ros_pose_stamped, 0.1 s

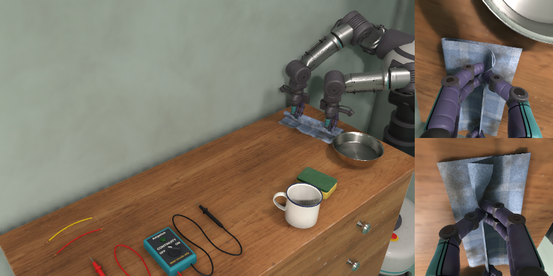R 389 -192 814, -16 -3 -99, -97 -19 17, 0, tips 0 -4 96, 8 3 97, -8 3 97. L 366 -71 814, -16 -3 -99, 97 18 -17, 0, tips 0 4 96, 8 -4 98, -8 -4 97. Camera 1398 606 1559, -51 -65 -56, -79 62 0
right_pose: {position: {x: 0.3889, y: -0.1924, z: 0.8138}, orientation: {x: 0.768, y: -0.634, z: -0.055, w: 0.063}}
right_gripper: {position: 0.0000}
right_thumb: {thumb_x: 0.0000, thumb_y: -0.0038, thumb_z: 0.0960}
right_index: {index_x: 0.0076, index_y: 0.0028, index_z: 0.0974}
right_middle: {middle_x: -0.0076, middle_y: 0.0032, middle_z: 0.0975}
left_pose: {position: {x: 0.3659, y: -0.0713, z: 0.8142}, orientation: {x: -0.637, y: -0.766, z: 0.062, w: 0.055}}
left_gripper: {position: 0.0000}
left_thumb: {thumb_x: 0.0000, thumb_y: 0.0036, thumb_z: 0.0959}
left_index: {index_x: 0.0076, index_y: -0.0040, index_z: 0.0976}
left_middle: {middle_x: -0.0076, middle_y: -0.0037, middle_z: 0.0974}

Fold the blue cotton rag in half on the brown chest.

right_pose: {position: {x: 0.3939, y: -0.1912, z: 0.8074}, orientation: {x: 0.768, y: -0.634, z: -0.055, w: 0.068}}
right_thumb: {thumb_x: 0.0000, thumb_y: 0.0107, thumb_z: 0.0873}
right_index: {index_x: 0.0076, index_y: -0.0090, index_z: 0.0912}
right_middle: {middle_x: -0.0076, middle_y: -0.0089, middle_z: 0.0912}
left_pose: {position: {x: 0.3704, y: -0.0708, z: 0.8088}, orientation: {x: -0.637, y: -0.767, z: 0.063, w: 0.054}}
left_thumb: {thumb_x: 0.0000, thumb_y: -0.0103, thumb_z: 0.0883}
left_index: {index_x: 0.0076, index_y: 0.0086, index_z: 0.0912}
left_middle: {middle_x: -0.0076, middle_y: 0.0089, middle_z: 0.0911}
